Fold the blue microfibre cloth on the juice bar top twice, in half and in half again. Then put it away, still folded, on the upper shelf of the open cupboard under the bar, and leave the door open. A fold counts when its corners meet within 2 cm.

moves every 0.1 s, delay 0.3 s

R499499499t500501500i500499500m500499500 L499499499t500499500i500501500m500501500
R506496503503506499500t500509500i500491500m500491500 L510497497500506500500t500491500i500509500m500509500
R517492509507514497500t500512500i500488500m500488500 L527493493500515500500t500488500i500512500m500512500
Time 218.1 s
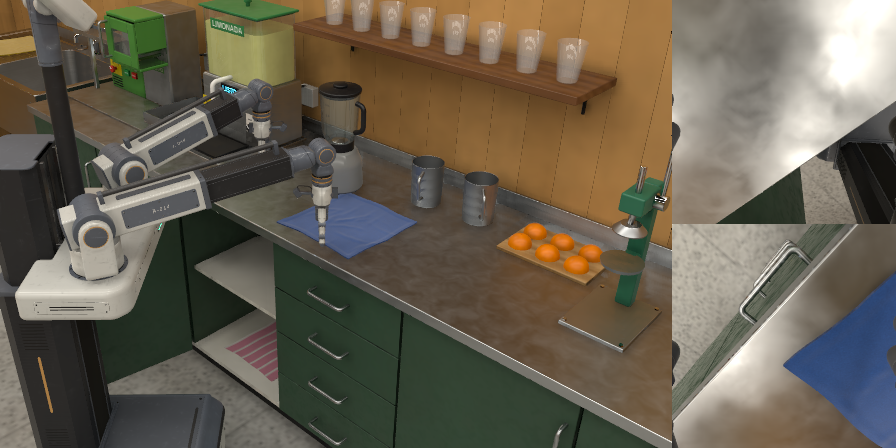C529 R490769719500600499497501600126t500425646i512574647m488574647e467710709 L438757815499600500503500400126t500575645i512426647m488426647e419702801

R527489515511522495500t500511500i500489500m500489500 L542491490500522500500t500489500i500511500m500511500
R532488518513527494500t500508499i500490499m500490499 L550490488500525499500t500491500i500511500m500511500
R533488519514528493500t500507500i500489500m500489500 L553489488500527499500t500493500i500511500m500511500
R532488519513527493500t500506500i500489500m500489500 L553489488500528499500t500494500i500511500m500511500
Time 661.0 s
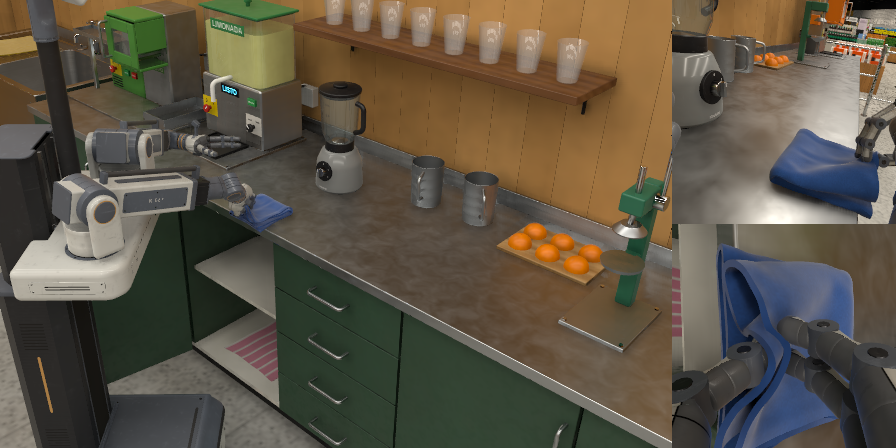C529 R427782778508566575550432554000t500489647i512504646m488503647e405735715 L405752829591495459459491409126t500576646i512426647m488426647e347747831

hold
hold
hold
R500499499
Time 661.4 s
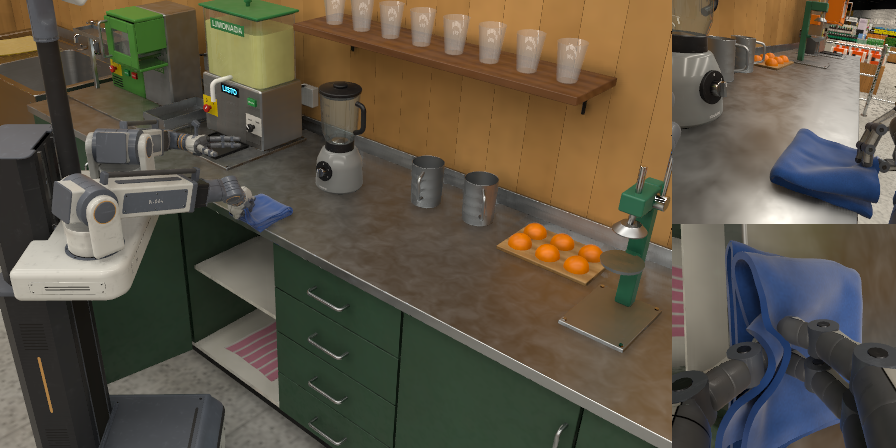C529 R427784778508566574550433554000t500489647i512504646m488503647e404736715 L405752829591495459459491409126t500576646i512426647m488426647e347747831

R502501498501500499500
R503503498
R504503498
R503502498501500499500
R502502498
R501501498
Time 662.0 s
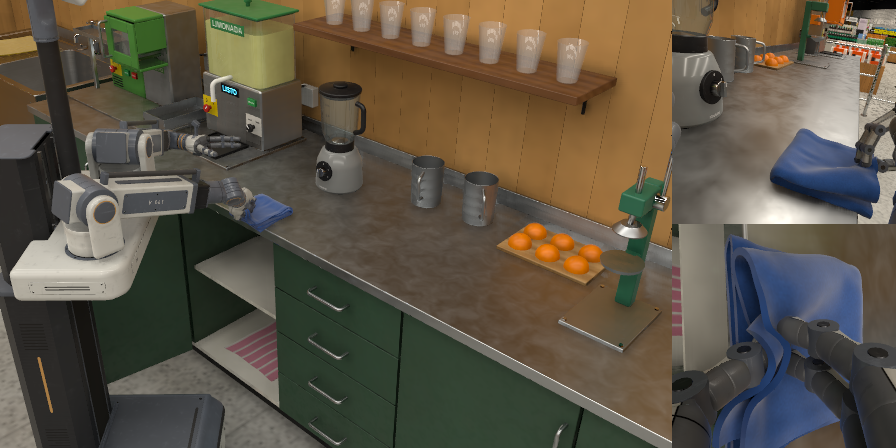C529 R428785777509565575550432554000t500489647i512504646m488503647e405738714 L405752829591495459459491409126t500576646i512426647m488426647e347747831

hold
hold
hold
Ri500507500m500507500
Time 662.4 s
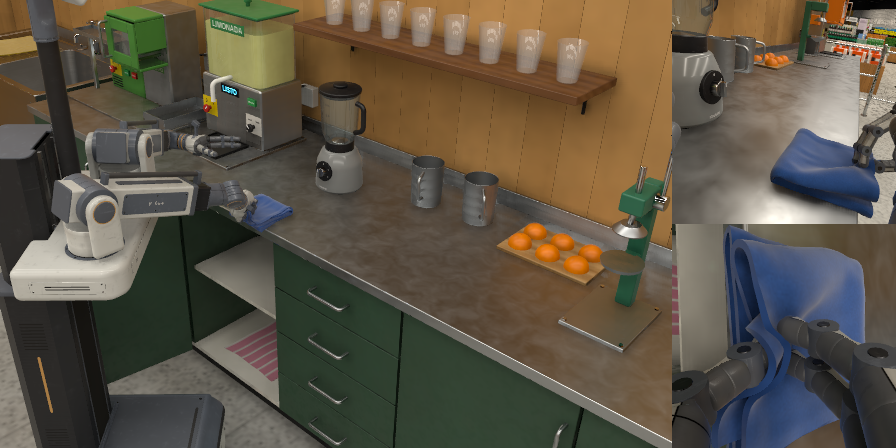C529 R429786777509565576549431553000t500489647i512504646m488503647e405739714 L405752829591495459459491409126t500576646i512426647m488426647e347747831

Ri500508500
Ri500512503m500508501
Ri500514503m500510501
Ri500513502m500511501
Ri500511500m500510500
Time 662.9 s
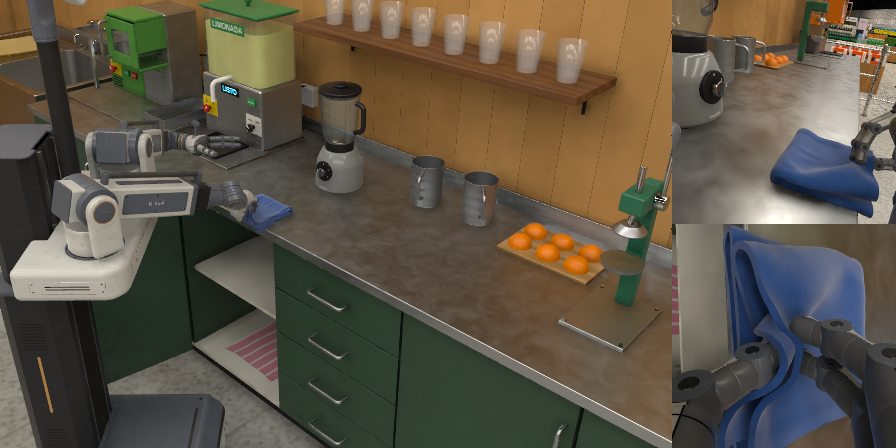C529 R429786777510565576549431553000t500500643i512516648m488514649e405739714 L405752829591495459459491409126t500576646i512426647m488426647e347747831

Ri500511500m500510500
Ri500511499m500511499
Ri500512499m500511499
Ri500512499m500511499
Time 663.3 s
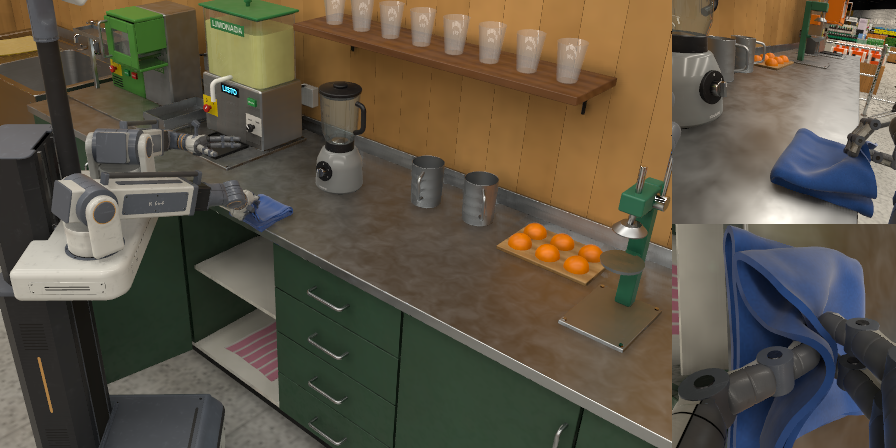C529 R429786777510565576549431553000t500514634i512531650m488528650e405739714 L405752829591495459459491409126t500576646i512426647m488426647e347747831

Ri500512499m500512499
Ri500512498m500512498
Rt500500499i500510498m500510498
Rt500491502m500510498
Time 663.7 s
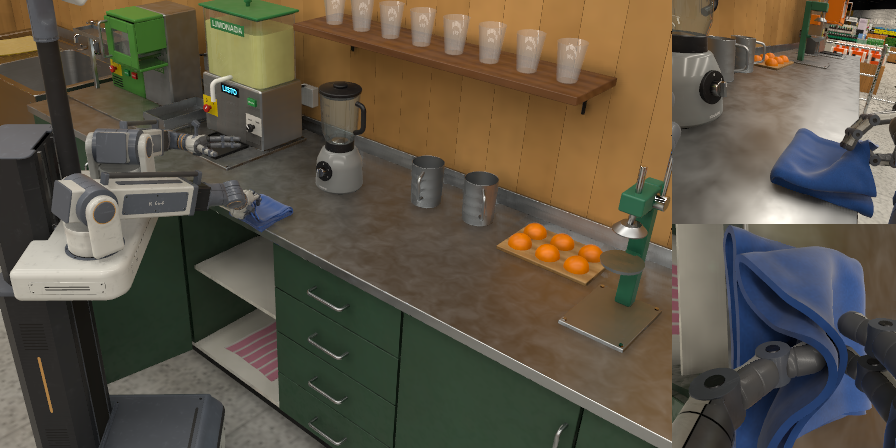C529 R429786777509565576549431553009t500515633i512543649m488539649e405739714 L405752829591495459459491409126t500576646i512426647m488426647e347747831

hold
Rt500491502
Rt500491502
Rt500491502
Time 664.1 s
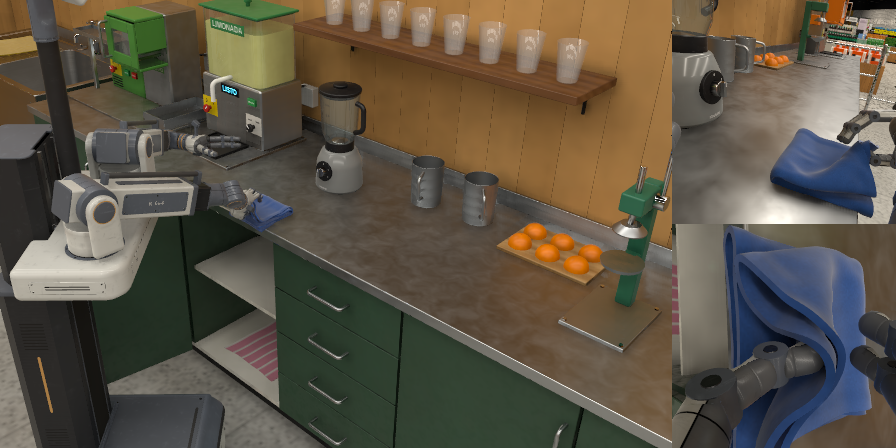C529 R429786777509565576549431553027t500509634i512554647m488552647e405739714 L405752829591495459459491409126t500576646i512426647m488426647e347747831

Rt500491504
Rt500488508
Rt500492507
Rt500493506
